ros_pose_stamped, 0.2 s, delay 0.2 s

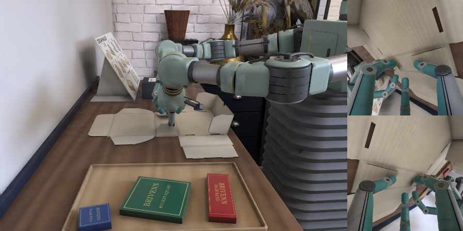R 611 -41 46, 0 64 -77, 0 77 64, 45, tips 0 -31 147, 26 15 146, -26 15 147. L 612 34 47, -1 -64 -77, 1 77 -64, 44, tips 0 30 147, 27 -15 147, -26 -15 146. Base. Camera 681 941 370, -8 -94 -34, -100 9 1
right_pose: {position: {x: 0.6113, y: -0.0413, z: 0.0462}, orientation: {x: 0.000, y: -0.940, z: -0.341, w: 0.002}}
right_gripper: {position: 0.0445}
right_thumb: {thumb_x: 0.0000, thumb_y: -0.0306, thumb_z: 0.1470}
right_index: {index_x: 0.0261, index_y: 0.0155, index_z: 0.1463}
right_middle: {middle_x: -0.0258, middle_y: 0.0148, middle_z: 0.1466}
left_pose: {position: {x: 0.6119, y: 0.0340, z: 0.0471}, orientation: {x: -0.004, y: -0.940, z: 0.342, w: 0.002}}
left_gripper: {position: 0.0444}
left_thumb: {thumb_x: 0.0000, thumb_y: 0.0297, thumb_z: 0.1467}
left_index: {index_x: 0.0266, index_y: -0.0150, index_z: 0.1469}
left_middle: {middle_x: -0.0264, middle_y: -0.0148, middle_z: 0.1464}
base: {forward: 0.0000, left: 0.0000, turn_left: 0.000}

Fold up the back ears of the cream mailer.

right_pose: {position: {x: 0.6107, y: -0.0421, z: 0.0468}, orientation: {x: -0.001, y: -0.940, z: -0.341, w: 0.003}}
right_gripper: {position: 0.0443}
right_thumb: {thumb_x: 0.0000, thumb_y: -0.0301, thumb_z: 0.1459}
right_index: {index_x: 0.0267, index_y: 0.0152, index_z: 0.1461}
right_middle: {middle_x: -0.0251, middle_y: 0.0148, middle_z: 0.1467}
left_pose: {position: {x: 0.6119, y: 0.0339, z: 0.0472}, orientation: {x: -0.004, y: -0.940, z: 0.342, w: 0.002}}
left_gripper: {position: 0.0443}
left_thumb: {thumb_x: 0.0000, thumb_y: 0.0304, thumb_z: 0.1464}
left_index: {index_x: 0.0266, index_y: -0.0149, index_z: 0.1469}
left_middle: {middle_x: -0.0262, middle_y: -0.0143, middle_z: 0.1469}
base: {forward: 0.0000, left: -0.0001, turn_left: 0.000}
